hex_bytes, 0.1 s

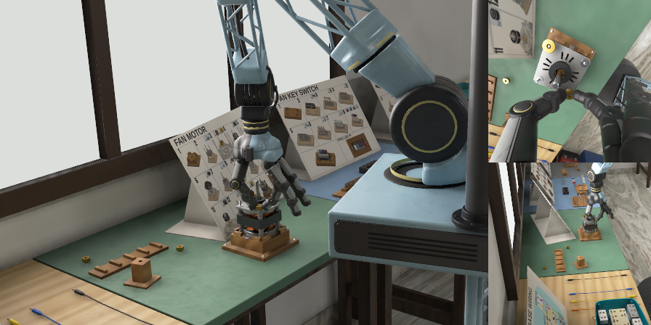R 5 588 1638, -1 100 0, 95 1 -33, 9, tips 0 -17 174, 30 106 171, 0 15 177, -30 99 175. Base. Camera 1524, -2 29 96, 100 6 0

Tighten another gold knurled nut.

800800800800800800FFF8007C681F8007EE8078008688428007E0803800800800
